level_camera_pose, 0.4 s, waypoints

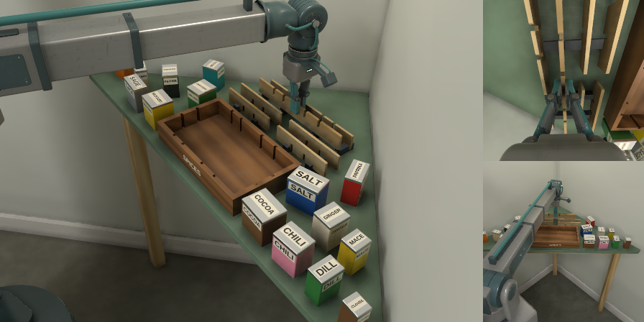R 136 652 934, 1 100 0, -81 0 -58, 5. Camera 711, 0 66 75, 100 0 0
R534663484501600500419500442005

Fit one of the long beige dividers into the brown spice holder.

R528652479501600500419500442000
